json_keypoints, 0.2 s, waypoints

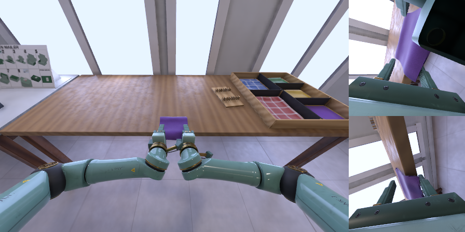R 590 -52 4, 94 2 -34, -34 5 -94, 60. L 590 57 5, 94 -2 -34, -34 -5 -94, 60. Base. Head 0 42. Camera 219 0 449, 74 0 -67, 0 -100 0
{"right": {"points": [476.8, -53.9, 44.3, 603.3, -53.9, 41.4, 576.1, -50.0, -34.0]}, "left": {"points": [477.0, 59.7, 45.8, 576.0, 55.1, -32.9, 603.5, 59.1, 42.4]}, "base": [0.0, 0.0, 0.000], "head": [0.000, 0.732]}

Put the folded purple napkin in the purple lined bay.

{"right": {"points": [471.8, -54.5, 39.9, 598.3, -54.4, 44.7, 575.7, -50.6, -32.2]}, "left": {"points": [472.0, 59.1, 40.8, 575.6, 55.4, -31.6, 598.4, 59.6, 45.2]}, "base": [-0.2, 0.0, 0.000], "head": [0.002, 0.733]}
